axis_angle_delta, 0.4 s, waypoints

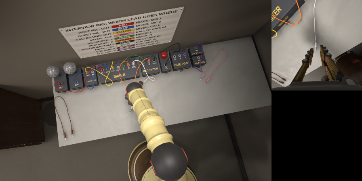R 496 257 122, -8 2 -100, -31 -95 0, 26. Base. Camera 327 219 1294, 21 3 -98, 11 -99 -1

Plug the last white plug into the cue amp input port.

position: 0.1 0.6 -5.8; rotation: 0.61 -0.77 0.20 0.2; gripper: 2.9
base: 0.0 0.0 0.0
